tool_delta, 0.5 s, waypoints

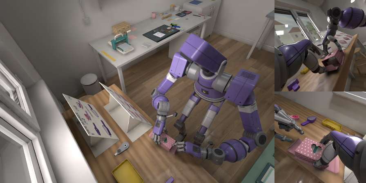R 89 961 466, 21 96 -20, -64 -2 -77, 71, tips 16 3 124, 21 90 126, 5 90 125, -12 90 122. L 170 942 389, -72 66 22, 63 75 -19, 34, tips 15 -13 124, 16 -80 125, 6 -44 74, -10 -40 66. Base. Camera 1001, -6 73 69, 100 9 0

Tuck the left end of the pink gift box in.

R500500501500500500485t499515500i500493500m500496500r500498500 L498500497500498498500t500500500i500500500m500500500r500500500 B500500500
